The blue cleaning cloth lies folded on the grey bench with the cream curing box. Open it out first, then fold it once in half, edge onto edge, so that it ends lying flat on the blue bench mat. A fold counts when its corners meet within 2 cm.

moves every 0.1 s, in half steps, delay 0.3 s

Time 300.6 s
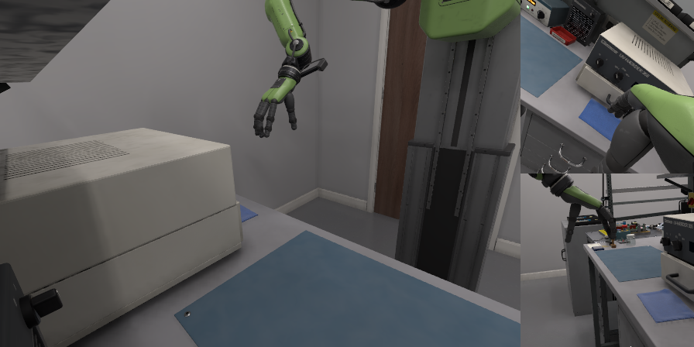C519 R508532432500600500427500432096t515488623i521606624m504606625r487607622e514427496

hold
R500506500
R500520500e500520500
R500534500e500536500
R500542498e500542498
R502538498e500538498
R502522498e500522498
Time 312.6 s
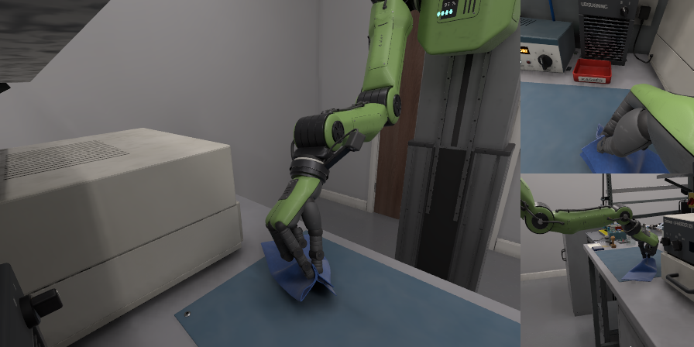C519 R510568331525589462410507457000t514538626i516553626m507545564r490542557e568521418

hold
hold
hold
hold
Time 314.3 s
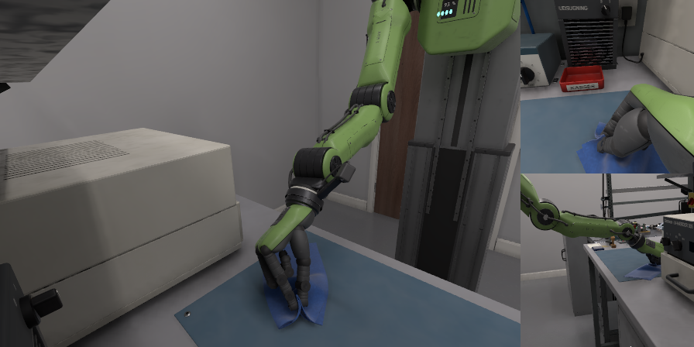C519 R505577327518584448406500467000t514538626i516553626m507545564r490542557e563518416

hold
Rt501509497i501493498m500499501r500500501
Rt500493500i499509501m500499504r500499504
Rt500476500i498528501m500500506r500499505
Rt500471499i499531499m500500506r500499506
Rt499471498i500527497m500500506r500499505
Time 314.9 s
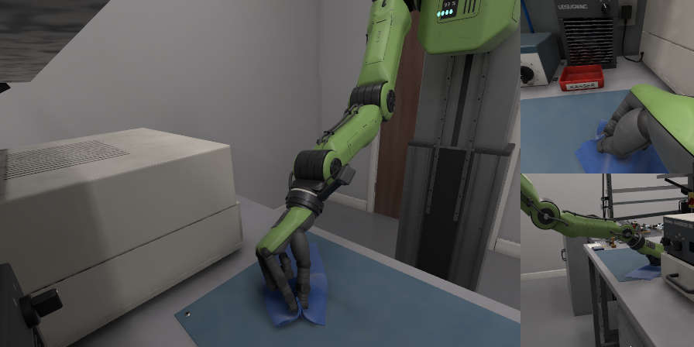C519 R505578327518584448405500467000t515538626i516553626m507545564r490542557e563518416

Ri500519495m500500502r500499504
Rt499489498i500513497m500500502
hold
Rt498497499i500497501
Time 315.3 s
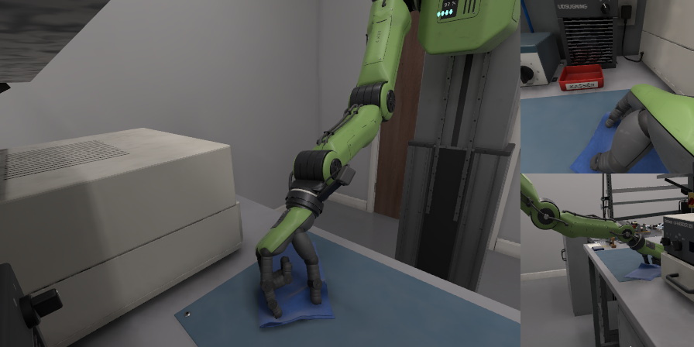C519 R505578327518584448405500467035t516512625i515581626m507544572r490541564e563518416

Ri500493502
Rt499501500
Rt499505501i500493501
Rt500510502i500490501m500500497r500500497
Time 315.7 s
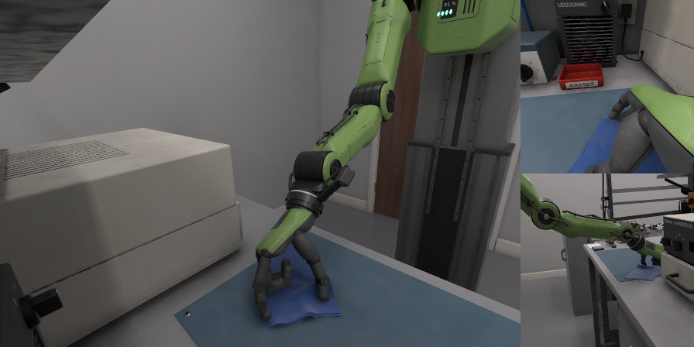C519 R505578327518584448406500467051t516502623i515592623m507544574r490540566e563518416

Rt500510501i500491500
Rt500508501i500494500m500500497r500500497
Rt499505500i500497500m500500497r500500497
Ri500498500m500500497
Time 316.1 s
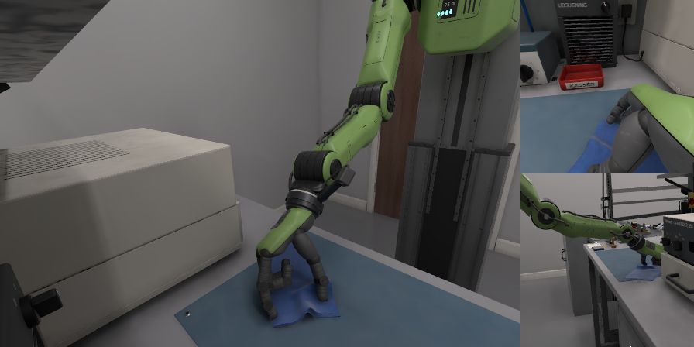C519 R505578327518584448406500467045t515504623i515584625m507544574r490540566e563518416

Rm500500499r500501498
Rt499502500r500501500
Rm500500502r500500501
R498496502502498502500r500500502
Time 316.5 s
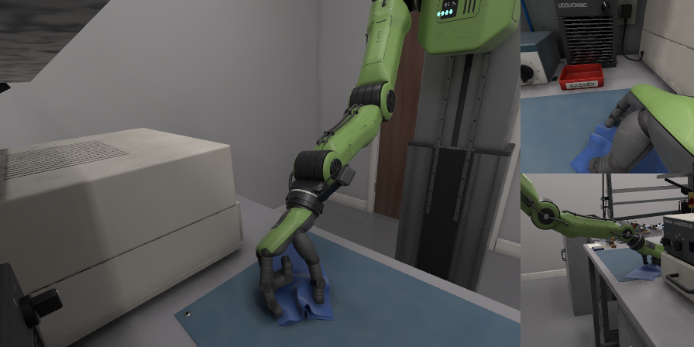C519 R505578327518584448406500467033t516513625i516576625m507544568r490540561e563518416

R499484504504496501500m500500502r500500502
R498478509509492504500m500500502r500500502
R499478515516486507500t499498500i499506500m500500504r500499504
R498484519518482508500t499494500i499510500
R498488519521480510500r500500502
